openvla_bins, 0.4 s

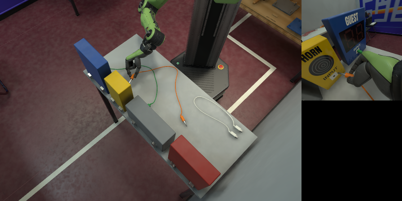R -92 -130 1115, -6 93 36, -92 -19 33, 3, tips 15 34 124, 16 58 125, 7 44 64, -10 43 57. Camera 1029, -3 -44 -90

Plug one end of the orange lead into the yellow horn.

136 139 130 119 176 153 1 128 128 128 128 128 128 128 128 128 128 128 128
